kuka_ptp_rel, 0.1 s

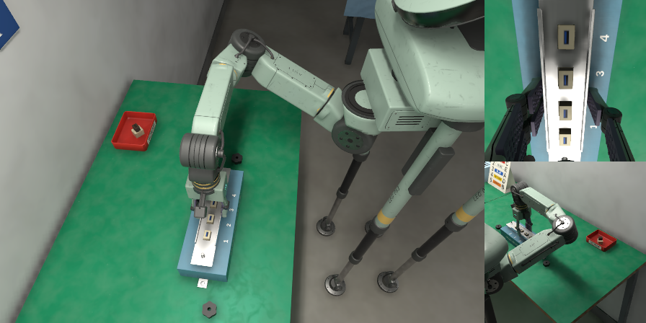R joints 32 110 -78 111 -68 93 -1, 616 198 88, 0 0 -100, -99 14 0, 52. Torso joints 554. Base. Camera 528 599 857, 1 -58 -81, -100 0 -2

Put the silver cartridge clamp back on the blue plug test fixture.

PTP_REL {A1 -0.02, A2 -0.11, A3 -0.15, A4 0.08, A5 -0.15, A6 -0.11, A7 0.04}
GRIP(42.1)
